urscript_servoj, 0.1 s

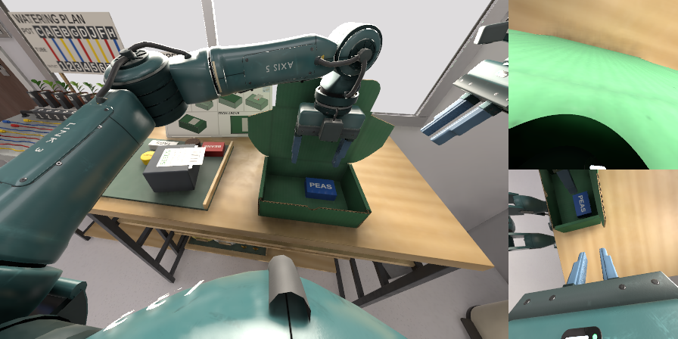R joints 89 60 -56 88 111 -109 128, 455 -305 193, 0 42 -91, 100 -1 0, 24. L joints 103 -2 -85 75 -78 98 -103, 433 -86 120, 0 0 -100, -1 -100 0, 83. Torso joints 257. Base. Head 8 43. Camera 111 11 370, 72 10 -68, 14 -99 0
servoj([1.5534, 1.0464, -0.9850, 1.5290, 1.9432, -1.9018, 2.2349]) # right
rq_move(198) # right
servoj([1.8018, -0.0307, -1.4888, 1.3028, -1.3684, 1.7054, -1.7943]) # left
rq_move(63) # left
set_torso([0.257])
set_base([0.000, 0.000, 0.0000])
set_head([0.1409, 0.7500])

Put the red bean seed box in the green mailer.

servoj([1.7954, 0.1320, -1.4779, 1.4807, -1.3594, 1.7141, -1.7758]) # left
set_base([0.000, 0.000, 0.0001])
set_head([0.1385, 0.7483])
